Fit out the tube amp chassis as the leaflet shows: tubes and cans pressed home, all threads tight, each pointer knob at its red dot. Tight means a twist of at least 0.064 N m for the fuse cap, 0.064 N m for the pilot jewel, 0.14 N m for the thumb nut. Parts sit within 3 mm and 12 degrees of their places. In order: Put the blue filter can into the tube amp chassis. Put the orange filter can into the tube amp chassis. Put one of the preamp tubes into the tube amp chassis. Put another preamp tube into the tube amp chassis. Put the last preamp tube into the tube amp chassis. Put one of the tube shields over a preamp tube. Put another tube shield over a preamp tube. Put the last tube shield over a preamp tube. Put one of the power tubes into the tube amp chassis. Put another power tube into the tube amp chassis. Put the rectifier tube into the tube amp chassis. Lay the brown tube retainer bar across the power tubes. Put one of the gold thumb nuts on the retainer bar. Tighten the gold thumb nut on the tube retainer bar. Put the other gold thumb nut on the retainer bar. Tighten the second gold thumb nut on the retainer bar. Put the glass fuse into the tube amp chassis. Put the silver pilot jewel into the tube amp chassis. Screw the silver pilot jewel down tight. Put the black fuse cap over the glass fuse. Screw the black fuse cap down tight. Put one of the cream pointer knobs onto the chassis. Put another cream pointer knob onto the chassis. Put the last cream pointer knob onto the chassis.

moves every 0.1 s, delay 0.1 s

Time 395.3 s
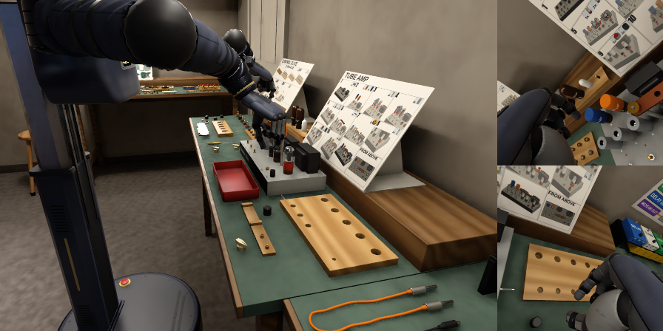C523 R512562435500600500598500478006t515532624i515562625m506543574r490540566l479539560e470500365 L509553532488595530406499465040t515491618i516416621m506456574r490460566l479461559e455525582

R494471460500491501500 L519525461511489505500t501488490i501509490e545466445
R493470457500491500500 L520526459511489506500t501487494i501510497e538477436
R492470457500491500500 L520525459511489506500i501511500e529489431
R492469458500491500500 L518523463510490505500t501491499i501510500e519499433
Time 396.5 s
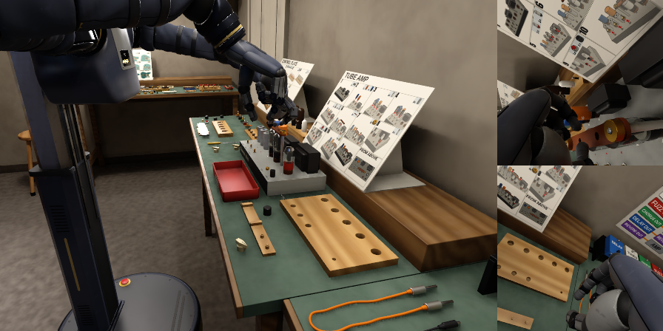C523 R506535397500600500600500507006t515532624i515562625m506543574r490540566l479539560e425493337 L522570506465581547419500441007t518470606i518438607m506457574r490460566l479461559e480511536

hold
R499500500 Li499497502m500500501r500500501
R499500500 L499500500t500501501
hold
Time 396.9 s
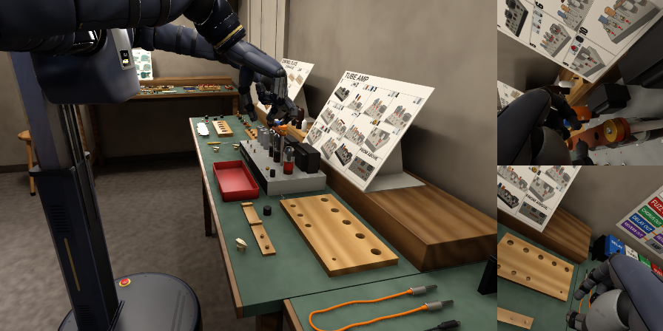C523 R506535397500600500600500506006t515532624i515562625m506543574r490540566l479539560e425493337 L522570506465581547419500441007t518469606i518437608m506456574r490460566l478461560e480511536

hold
hold
B500500496
B500500484
B500500466
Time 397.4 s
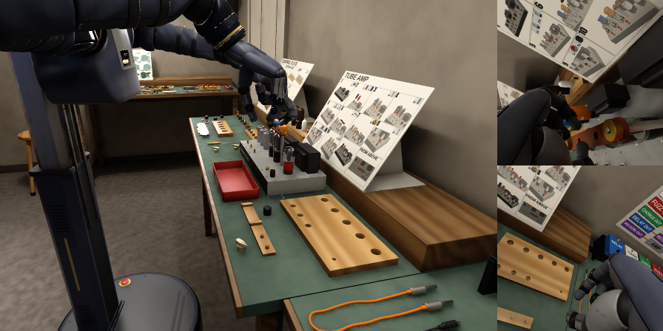C523 R505535397500600500600500506006t515532624i515562625m506543574r490540566l479539560e425493337 L522570505465581547419500442007t517469606i518437608m506456574r490460566l478461560e480511536

R499500498 B500500449
R498500496500500500500 L499499497 B500500438
L499499497 B500500433
B500500433
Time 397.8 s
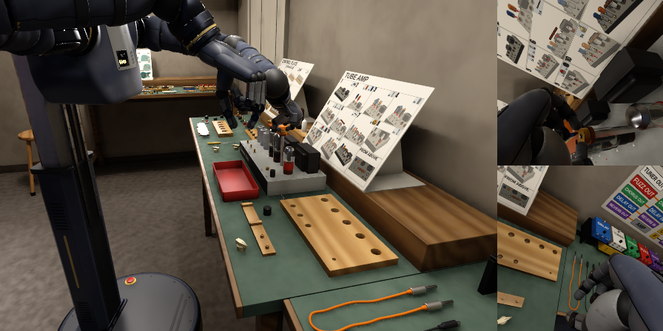C523 R494535381500600500600500493006t515532624i515562625m506543574r490540566l479539560e406493333 L526570487472581551412500453008t517469607i518436608m506456574r490460566l478461560e488511523

B500500439
B500500450
B500500465
B500500482
